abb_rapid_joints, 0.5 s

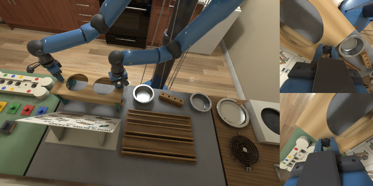R joints 30 44 49 0 -92 166, 596 -509 172, 0 1 -100, 27 96 0, 26. L joints -44 33 68 0 -101 -88, 475 -163 174, 0 0 -100, -74 67 0, 26. Torso joints 845. Base. Camera 843 95 833, -49 -16 -86, -43 90 8
T_ROB_R: MoveAbsJ [29.6,43.5,48.6,0.2,-92.3,166.2], vmax, fine, tool0;
T_ROB_R: g_MoveTo 26.2;
T_ROB_L: MoveAbsJ [-43.8,32.9,68.0,-0.2,-100.7,-88.3], vmax, fine, tool0;
T_ROB_L: g_MoveTo 26.3;
Set_torso [844.5];
Set_base [0.0,0.0,0.0];

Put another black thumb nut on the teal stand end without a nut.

T_ROB_R: MoveAbsJ [29.6,43.6,48.4,0.1,-92.2,166.3], vmax, fine, tool0;
T_ROB_R: g_MoveTo 0.0;
T_ROB_L: MoveAbsJ [-43.6,32.4,68.4,-0.4,-100.7,-142.0], vmax, fine, tool0;
T_ROB_L: g_MoveTo 0.1;
Set_base [0.2,-0.1,0.0];
